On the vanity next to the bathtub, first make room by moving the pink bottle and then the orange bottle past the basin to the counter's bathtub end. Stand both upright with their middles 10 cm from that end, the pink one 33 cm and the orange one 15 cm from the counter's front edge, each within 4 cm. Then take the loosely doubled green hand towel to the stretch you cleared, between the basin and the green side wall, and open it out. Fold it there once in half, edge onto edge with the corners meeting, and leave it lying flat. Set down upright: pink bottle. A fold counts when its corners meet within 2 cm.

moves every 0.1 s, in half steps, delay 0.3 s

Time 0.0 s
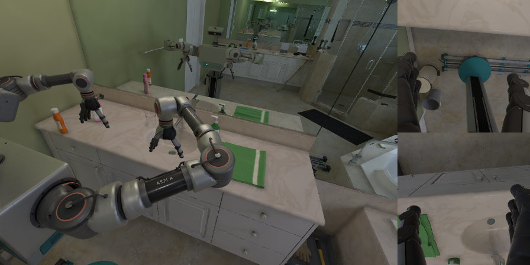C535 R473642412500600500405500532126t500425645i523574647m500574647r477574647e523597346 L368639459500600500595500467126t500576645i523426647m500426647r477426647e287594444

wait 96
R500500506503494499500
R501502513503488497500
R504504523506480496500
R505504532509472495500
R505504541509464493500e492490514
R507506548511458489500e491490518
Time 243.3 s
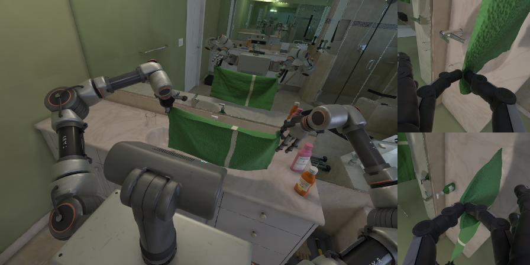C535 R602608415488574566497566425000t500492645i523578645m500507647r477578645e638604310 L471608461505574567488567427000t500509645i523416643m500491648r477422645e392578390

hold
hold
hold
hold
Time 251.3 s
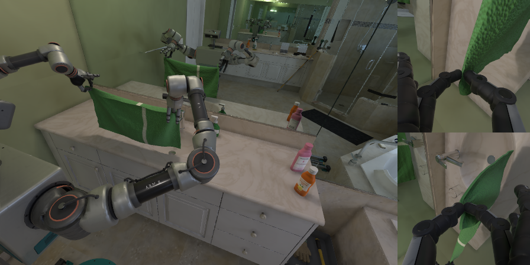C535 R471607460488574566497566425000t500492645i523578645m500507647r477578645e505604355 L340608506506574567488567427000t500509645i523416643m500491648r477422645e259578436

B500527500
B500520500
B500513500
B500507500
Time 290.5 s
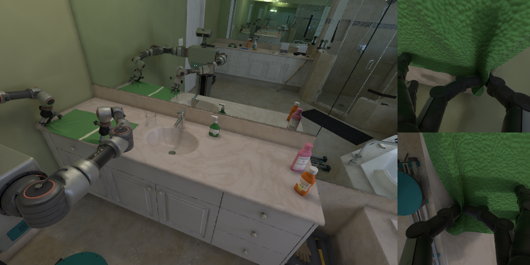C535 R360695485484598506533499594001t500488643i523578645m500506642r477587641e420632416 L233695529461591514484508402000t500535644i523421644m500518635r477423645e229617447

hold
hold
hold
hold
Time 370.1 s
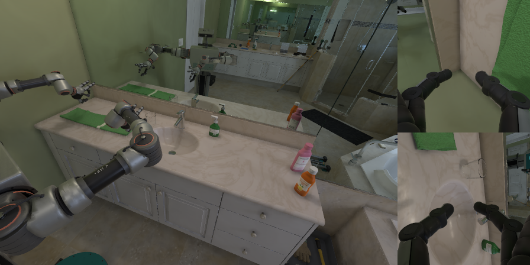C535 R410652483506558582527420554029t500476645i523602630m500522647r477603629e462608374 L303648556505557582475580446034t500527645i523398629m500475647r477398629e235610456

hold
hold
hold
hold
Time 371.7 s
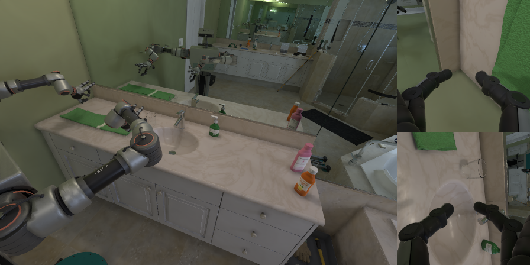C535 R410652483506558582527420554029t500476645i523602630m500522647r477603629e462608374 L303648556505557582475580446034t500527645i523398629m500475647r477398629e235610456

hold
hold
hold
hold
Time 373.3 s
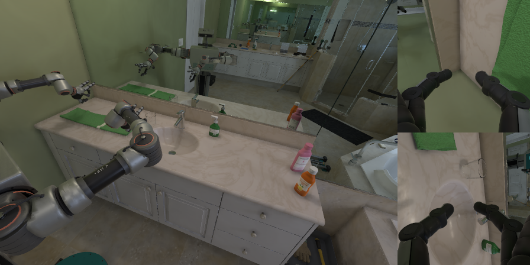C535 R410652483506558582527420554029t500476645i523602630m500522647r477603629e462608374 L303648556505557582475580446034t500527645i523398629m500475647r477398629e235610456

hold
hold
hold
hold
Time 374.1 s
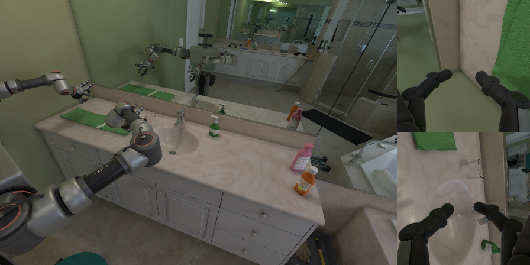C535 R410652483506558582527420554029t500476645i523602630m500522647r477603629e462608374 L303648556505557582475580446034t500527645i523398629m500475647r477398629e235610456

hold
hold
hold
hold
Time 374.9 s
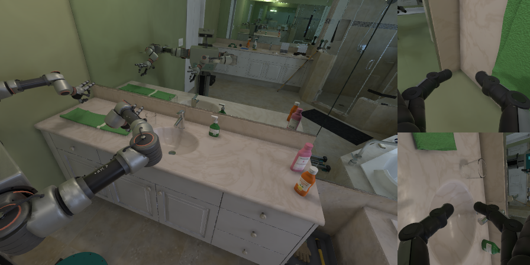C535 R410652483506558582527420554029t500476645i523602630m500522647r477603629e462608374 L303648556505557582475580446034t500527645i523398629m500475647r477398629e235610456

hold
hold
hold
hold
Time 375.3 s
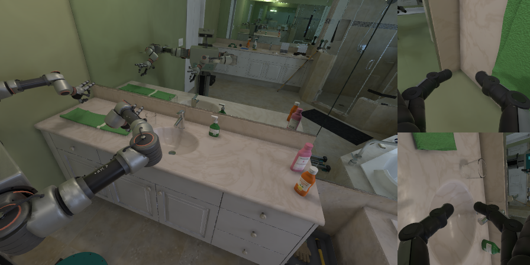C535 R410652483506558582527420554029t500476645i523602630m500522647r477603629e462608374 L303648556505557582475580446034t500527645i523398629m500475647r477398629e235610456

hold
hold
hold
hold
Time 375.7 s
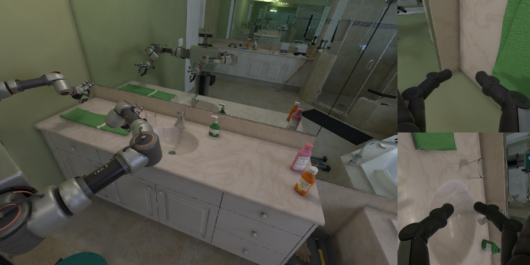C535 R410652483506558582527420554029t500476645i523602630m500522647r477603629e462608374 L303648556505557582475580446034t500527645i523398629m500475647r477398629e235610456

hold
hold
hold
hold
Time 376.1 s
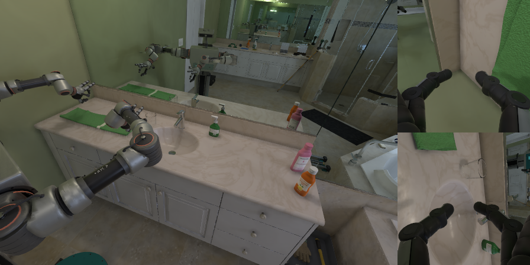C535 R410652483506558582527420554029t500476645i523602630m500522647r477603629e462608374 L303648556505557582475580446034t500527645i523398629m500475647r477398629e235610456

hold
hold
hold
hold
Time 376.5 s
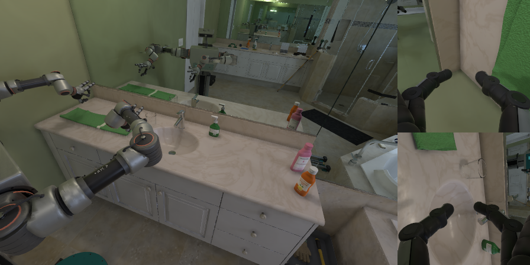C535 R410652483506558582527420554029t500476645i523602630m500522647r477603629e462608374 L303648556505557582475580446034t500527645i523398629m500475647r477398629e235610456

hold
hold
hold
hold
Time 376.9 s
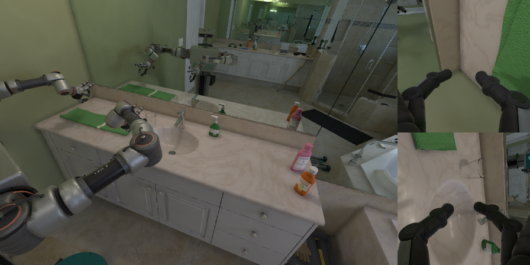C535 R410652483506558582527420554029t500476645i523602630m500522647r477603629e462608374 L303648556505557582475580446034t500527645i523398629m500475647r477398629e235610456

hold
hold
hold
hold
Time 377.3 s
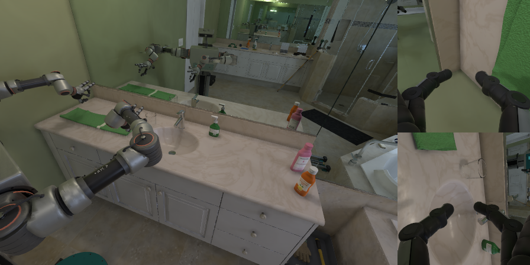C535 R410652483506558582527420554029t500476645i523602630m500522647r477603629e462608374 L303648556505557582475580446034t500527645i523398629m500475647r477398629e235610456

hold
hold
hold
hold
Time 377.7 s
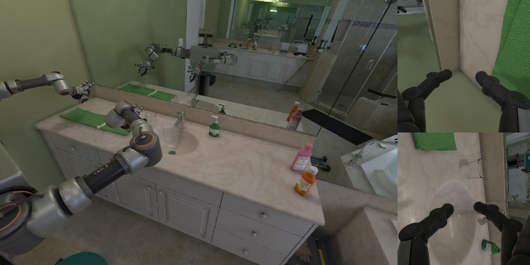C535 R410652483506558582527420554029t500476645i523602630m500522647r477603629e462608374 L303648556505557582475580446034t500527645i523398629m500475647r477398629e235610456

hold
hold
hold
hold
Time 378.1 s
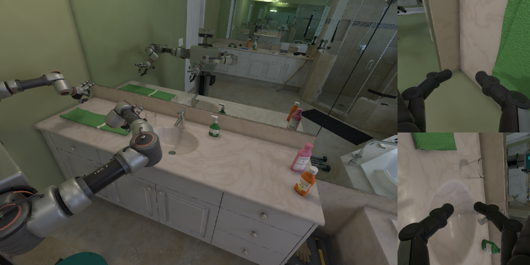C535 R410652483506558582527420554029t500476645i523602630m500522647r477603629e462608374 L303648556505557582475580446034t500527645i523398629m500475647r477398629e235610456

hold
hold
hold
hold
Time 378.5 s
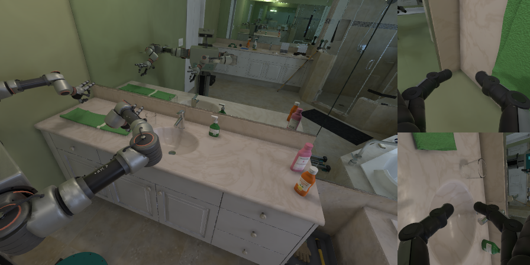C535 R410652483506558582527420554029t500476645i523602630m500522647r477603629e462608374 L303648556505557582475580446034t500527645i523398629m500475647r477398629e235610456

L489512511498494499500
L478528523495490496500
L466542538493486495500
L458554548491482494500
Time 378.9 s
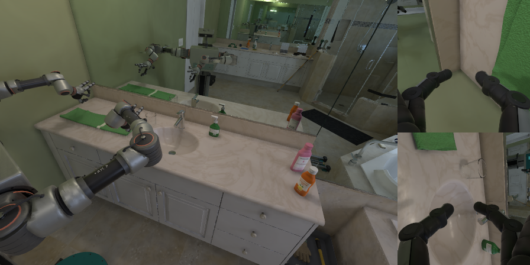C535 R410652483506558582527420554029t500476645i523602630m500522647r477603629e462608374 L302648556504557582475580446034t500527645i523398629m500475647r477398629e235610456

L452558552490478492500
L452558552490478492500
L452556550492480493500
L452556550492480493500
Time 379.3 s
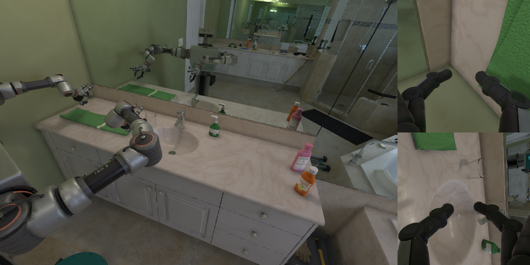C535 R410652483506558582527420554029t500476645i523602630m500522647r477603629e462608374 L294659565497562578486577438034t500527645i523398629m500475647r477398629e239611459

L453558548492480493500
L458556546492482493500
L466552536495488496500
L475548525498494499500
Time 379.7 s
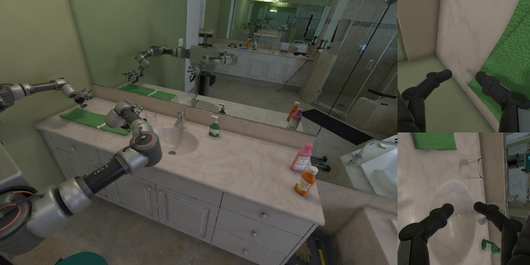C535 R410652483506558582527420554029t500476645i523602630m500522647r477603629e462608374 L282674578487569572503572431034t500527645i523398629m500475647r477398629e249615465

L483536515
L492524510
L496512505
hold
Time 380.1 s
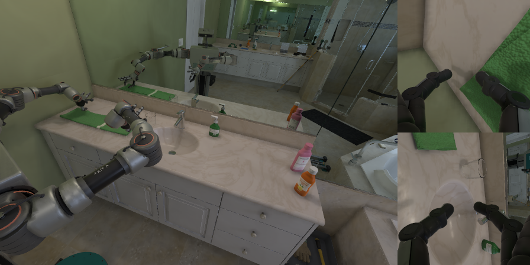C535 R410652483506558582527420554029t500476645i523602630m500522647r477603629e462608374 L276683584484571569508570429034t500527645i523398629m500475647r477398629e255620469

hold
hold
hold
hold
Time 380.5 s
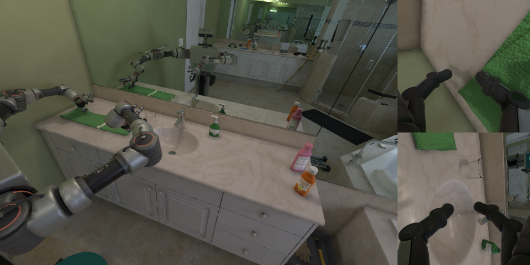C535 R410652483506558582527420554029t500476645i523602630m500522647r477603629e462608374 L275685585484571569508570430034t500527645i523398629m500475647r477398629e257622469

hold
hold
L501504498500498500500
L501508496
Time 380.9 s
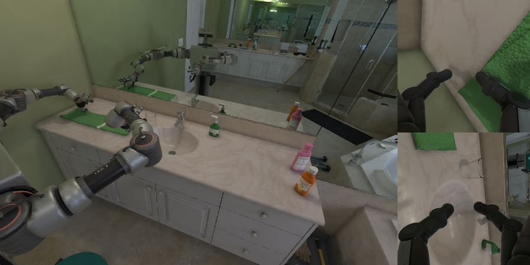C535 R410652483506558582527420554029t500476645i523602630m500522647r477603629e462608374 L275685584484571569508571430034t500527645i523398629m500475647r477398629e257621469

L503510499
L500510500
L500508500
L500508500
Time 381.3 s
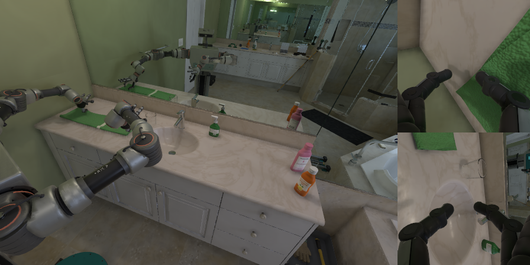C535 R410652483506558582527420554029t500476645i523602630m500522647r477603629e462608374 L275686584484571569509571430034t500527645i523398629m500475647r477398629e257622469

L502508501
L502508501
L500508500
L500510500
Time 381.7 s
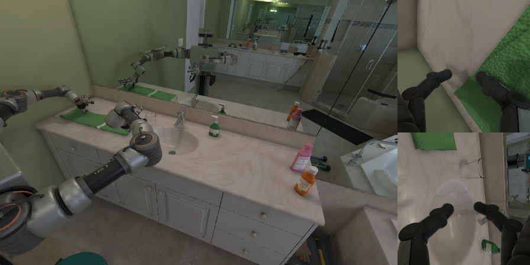C535 R410652483506558582527420554029t500476645i523602630m500522647r477603629e462608374 L275689584484571569509570430034t500527645i523398629m500475647r477398629e258623469

L500510500
L500510500t500501501
L499506502
L499502502t500504501
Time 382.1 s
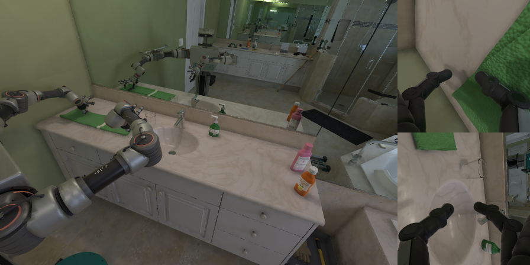C535 R410652483506557582527420554029t500476645i523602630m500522647r477603629e462608374 L276690584484571569509571430032t500525644i523398629m500475647r477398629e258624470

Lt500505502
L497502501
Lt500506502
hold
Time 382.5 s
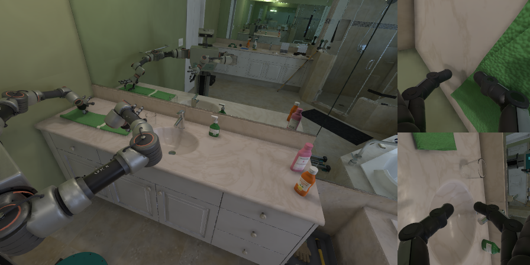C535 R410652483506557582527420554029t500476645i523602630m500522647r477603629e462608374 L276690584484571569509570430031t500524644i523398629m500475647r477398629e258624470

hold
Lt500506501
hold
hold
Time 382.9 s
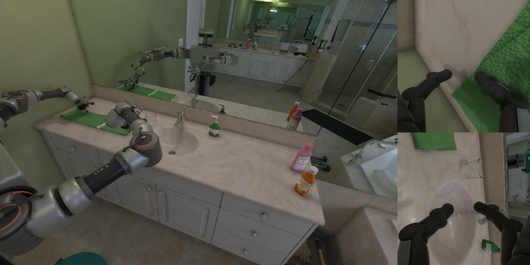C535 R410652483506557582527420554029t500476645i523602630m500522647r477603629e462608374 L276690584484571569509571430032t500525645i523398629m500475647r477398629e258623470

Lt500507501
hold
hold
Lt500507501
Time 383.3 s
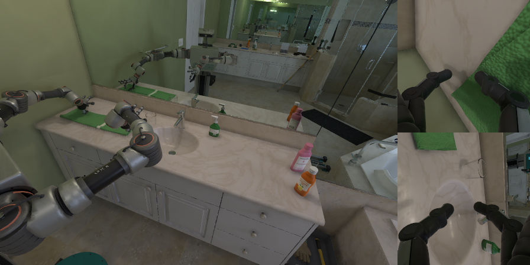C535 R410652483506557582527420554029t500476645i523602630m500522647r477603629e462608374 L276690584484571569509571430033t500525645i523398629m500475647r477398629e258623470

hold
Lt500507501
hold
Lt500507501
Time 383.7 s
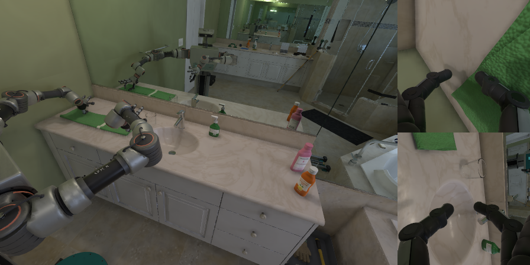C535 R410652483506557582527420554029t500476645i523602630m500522647r477603629e462608374 L276690584484571569509571430033t500526645i523398629m500475647r477398629e258623470

Lt500508501
hold
hold
hold
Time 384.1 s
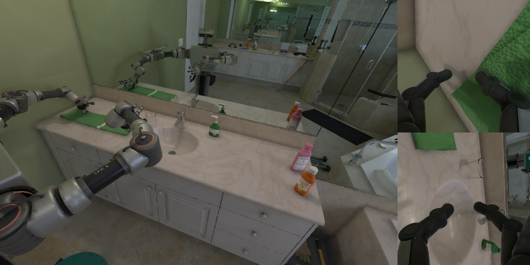C535 R410652483506557582527420554029t500476645i523602630m500522647r477603629e462608374 L276690584484571569509571430033t500526645i523398629m500475647r477398629e258623470

Lt500507502
hold
hold
hold
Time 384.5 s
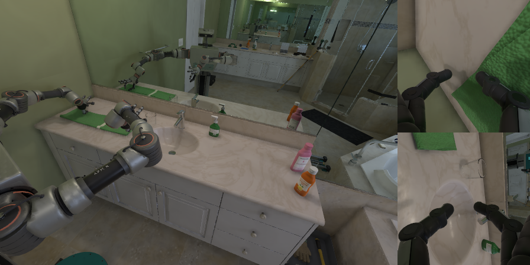C535 R410652483506557582527420554029t500476645i523602630m500522647r477603629e462608374 L276690584484571569509571430034t500527644i523398629m500475647r477398629e258623470

hold
hold
hold
hold
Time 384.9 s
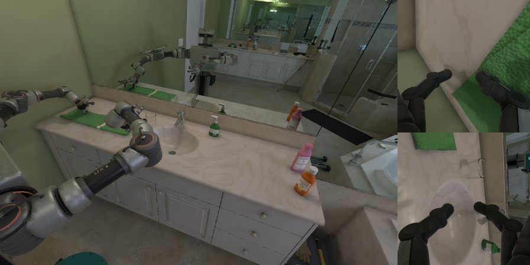C535 R410652483506557582527420554029t500476645i523602630m500522647r477603629e462608374 L276690584484571569509571430034t500527645i523398629m500475647r477398629e258623470

hold
hold
hold
hold
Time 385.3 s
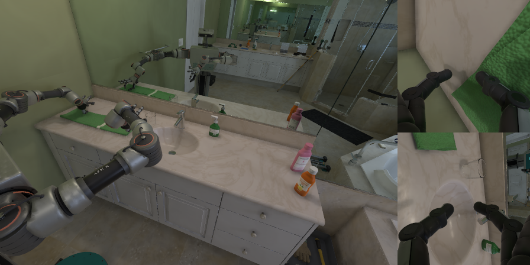C535 R410652483506557582527420554029t500476645i523602630m500522647r477603629e462608374 L276690584484571569509571430034t500527645i523398629m500475647r477398629e258623470

hold
hold
hold
hold
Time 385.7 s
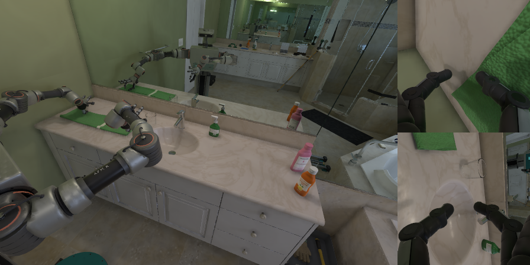C535 R410652483506557582527420554029t500476645i523602630m500522647r477603629e462608374 L276690584484571569509571430034t500527645i523398629m500475647r477398629e258623470

hold
hold
hold
hold
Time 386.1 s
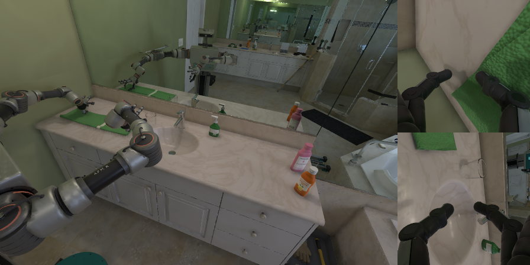C535 R410652483506557582527420554029t500476645i523602630m500522647r477603629e462608374 L276690584484571569509571430034t500527645i523398629m500475647r477398629e258623470

hold
hold
hold
hold
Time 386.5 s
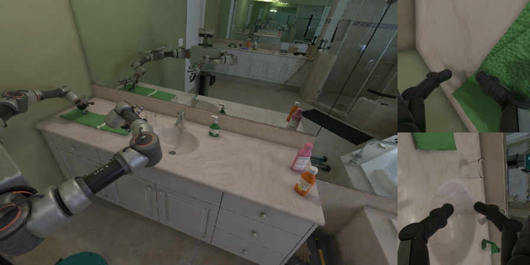C535 R410652483506557582527420554029t500476645i523602630m500522647r477603629e462608374 L276690584484571569509571430034t500527645i523398629m500475647r477398629e258623470

hold
Lt500507501
hold
hold
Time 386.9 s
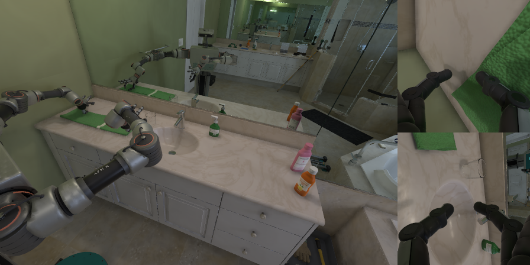C535 R410652483506557582527420554029t500476645i523602630m500522647r477603629e462608374 L276690584484571569509571430034t500527645i523398629m500475647r477398629e258623470

hold
hold
hold
Lt500506501
